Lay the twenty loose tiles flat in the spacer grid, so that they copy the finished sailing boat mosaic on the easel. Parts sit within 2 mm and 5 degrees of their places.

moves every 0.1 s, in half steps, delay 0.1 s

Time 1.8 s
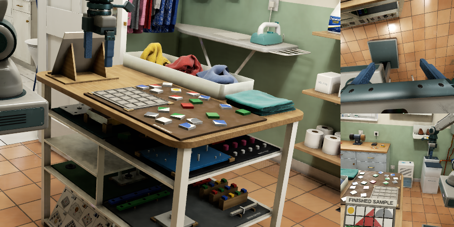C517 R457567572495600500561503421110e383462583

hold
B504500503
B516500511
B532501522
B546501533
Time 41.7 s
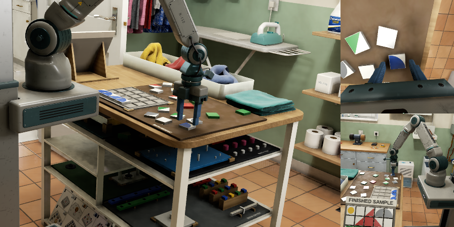C517 R527622621495600498577503437057e479490607

hold
hold
hold
R499508502
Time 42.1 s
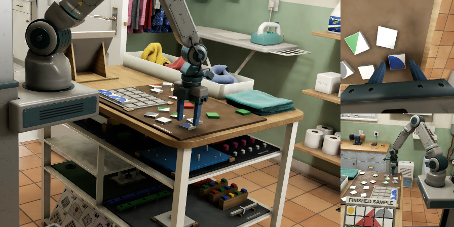C517 R527622621495600499577503437057e479490607

R501516503
R501516503
R500510500500498500500
R498506499
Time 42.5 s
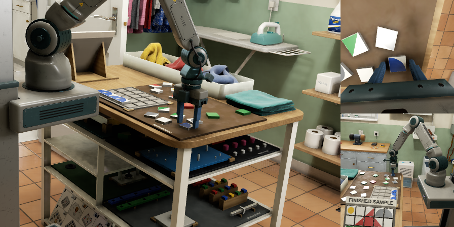C517 R527625622495600499578503437057e480492607

hold
hold
hold
R500498500500500500480
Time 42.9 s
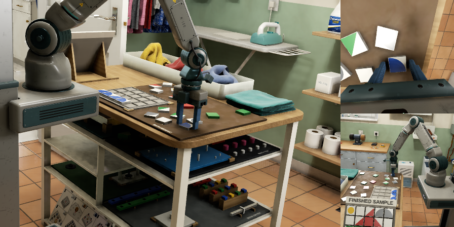C517 R527625621495600498578503437057e481492607

hold
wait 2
R500498500500500500495
R498486503500498500500
R490472508500494500500
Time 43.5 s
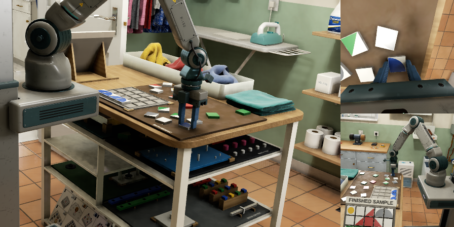C517 R527625621495600498578503437041e480492607

R469454525500474500500
R446444544500452500500
R427448562500436500500
R419462571500432500500
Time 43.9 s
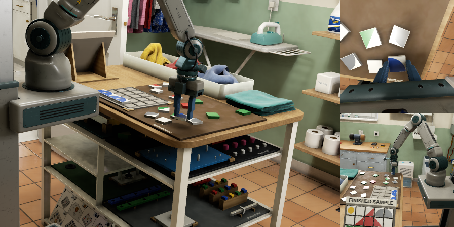C517 R520616628496600497590502457041e471483609

R412476576499430502500
R411484578499430502500
R409490578500430500500
R410496579502432501500
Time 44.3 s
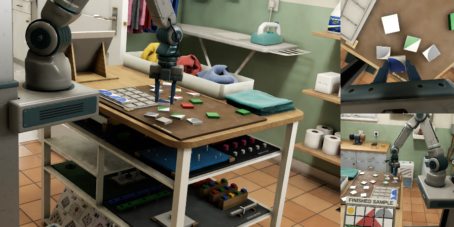C517 R502611643498600495600502505041e462477615

R410504579502432501500e489492531
R414514577499432502500e501502537
R420528572500436500500
R430540564500444500500
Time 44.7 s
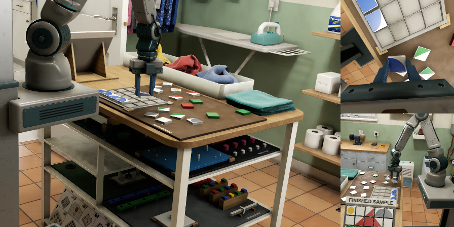C517 R487612657500600494589503546041e461476621

R453540541502464501500
R477534520
R492520504
hold
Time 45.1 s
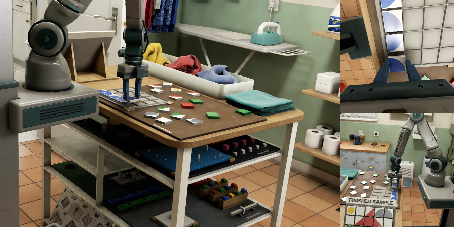C517 R476620666501600495573503568041e465480632

hold
hold
hold
hold
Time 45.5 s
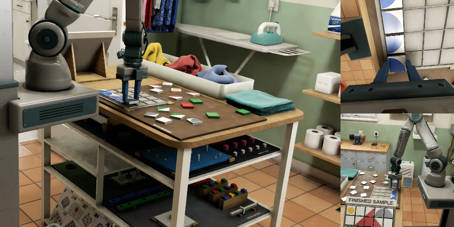C517 R476620666501600495573503568041e465480632

R500510500
R500520500497500501500
R500522500
R500514500
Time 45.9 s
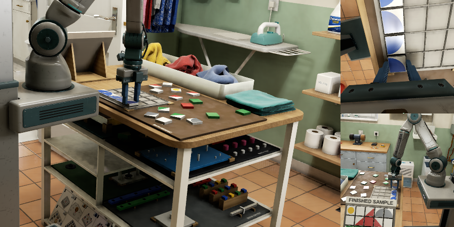C517 R476623666501600494573504568041e466481634

R498506499
hold
hold
R500502500500500500516
hold
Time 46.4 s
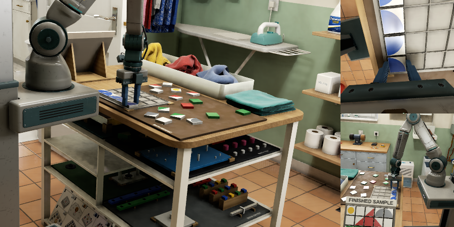C517 R476624666501600494573503568041e467482636

hold
R500500500
R502494501
R504482505
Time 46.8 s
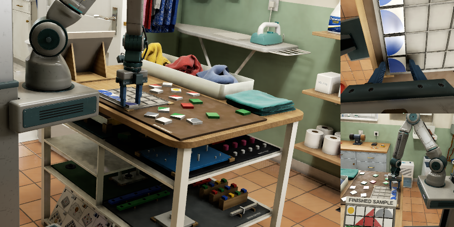C517 R476624666501600494573503568057e467482636

R517466518
R535456538
R555456559500498500500
R569464573
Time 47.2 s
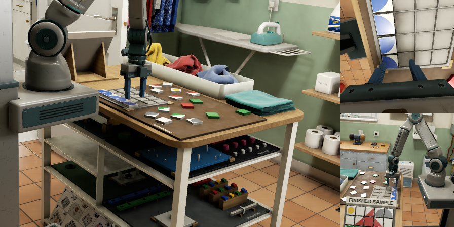C517 R482616673501600494573503568057e467481631

R576472578500496500500
R579480580
R577486579
R577490579501498498500
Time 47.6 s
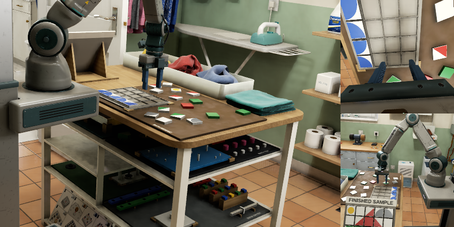C517 R496612687501600494572504569057e473485632

R579494580501496498500
R579498580e547558534
R579504580500498500500
R580510578
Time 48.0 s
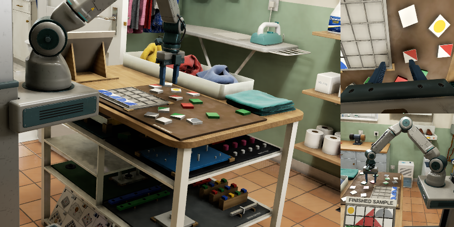C517 R514611705501600494571504571057e484499641

R579516580501498498500
R577520579501496498500
R575528575
R567538569501498498500
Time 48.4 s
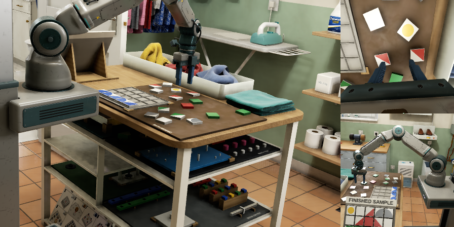C517 R530615721501600494569504572057e491516653

R551542554
R529536532
R514524512
R505512503
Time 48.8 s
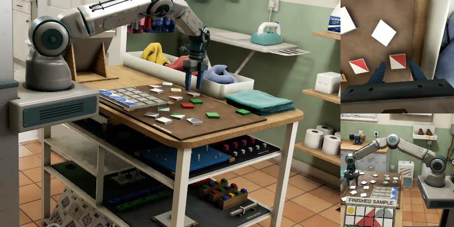C517 R537622728501600494569504572057e492528661

hold
hold
hold
R498506499
R499514497
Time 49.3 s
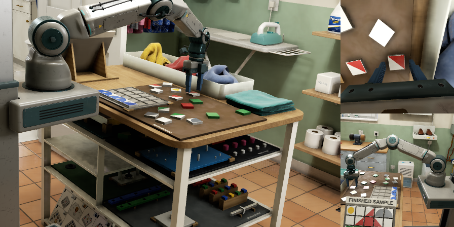C517 R537622729501600495569503572057e492528661

R499516497
R501512498
R500506500
hold
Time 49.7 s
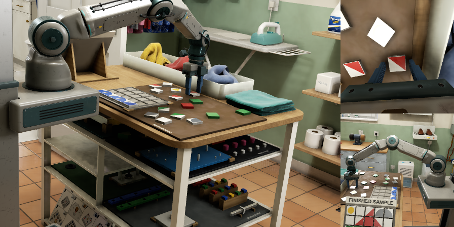C517 R537625728501600494569503572057e493529661

hold
R500498500502498501480
hold
R500500500500500500500
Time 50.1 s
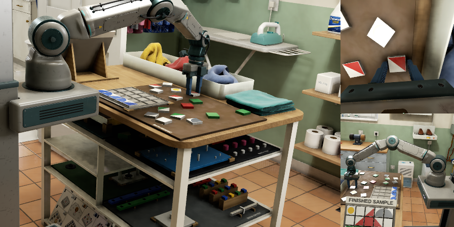C517 R537625728501600495568503573041e493530661

hold
R498498499
R496486499500508500495
R491472496500520500500
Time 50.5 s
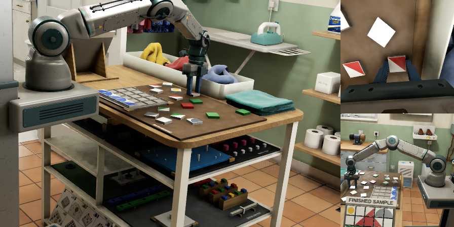C517 R537625728501600495569503573041e493529661

R480464491500546500500
R470464484500572500500
R461466483500586500500e476440489
R456472483500588500500
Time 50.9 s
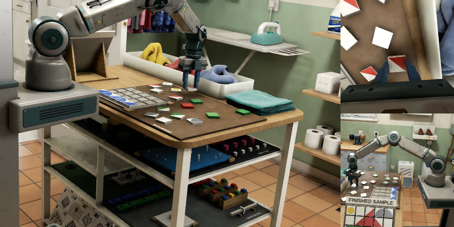C517 R531617726499600495594502535041e489518659

R455478481499588502500
R453482480499588502500
R451484479500588500500
R451486479500588500500
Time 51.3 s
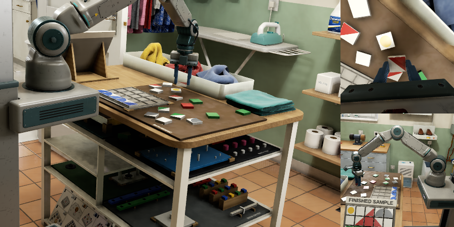C517 R522614722497600496598503482041e484509659

R451488479500588500500
R450492478500588500500
R450496478500590500500
R451496479500590500500
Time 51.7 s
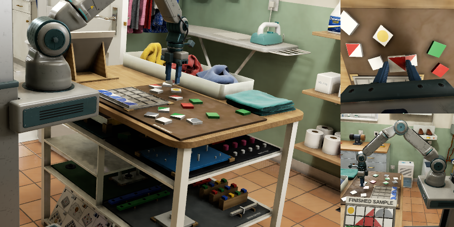C517 R512612718496600499569502428041e475499660

R451498479500588500500e461468508
R451500479500588500500e461470508
R450504478501588503500e457472510
R449504480502588501500e454476515
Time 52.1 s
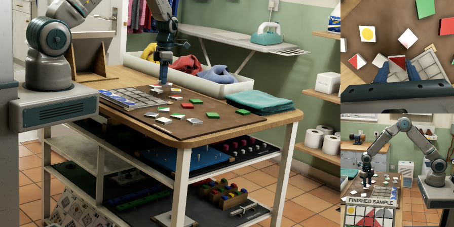C517 R501612714496600503505503400041e464491663

R450508478500588500500e454478515
R452510478500588500500e457482517
R455518481500588500500e461488522
R456524483500582500500e465496523
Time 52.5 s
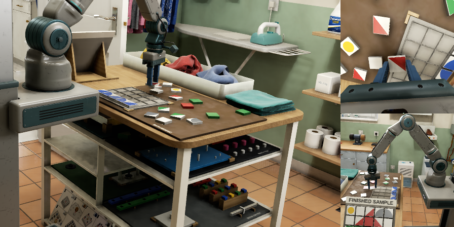C517 R492614710498600505453503412041e457487665

R467530488500554500500
R480530491500524500500
R493520496
hold
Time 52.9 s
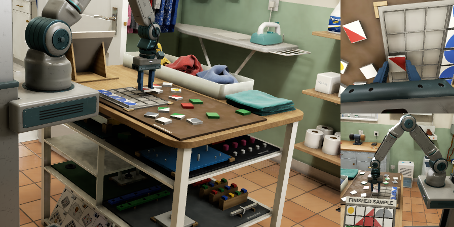C517 R487620708499600505427503432041e452488669

R500500500500500500500
hold
R500502500
R501510498
R501518498499502502500
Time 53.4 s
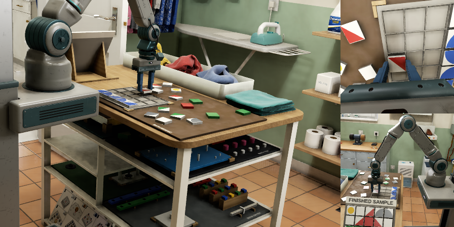C517 R487620708500600505427503432041e452488670

R501520498
R500516500
hold
hold
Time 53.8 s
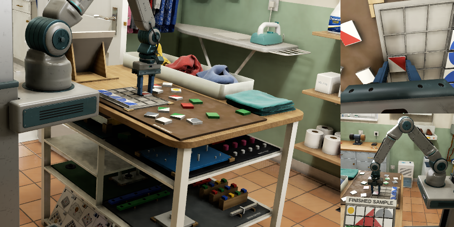C517 R487624708499600505426502433041e454490672

hold
hold
R500502500500500500516
hold
hold
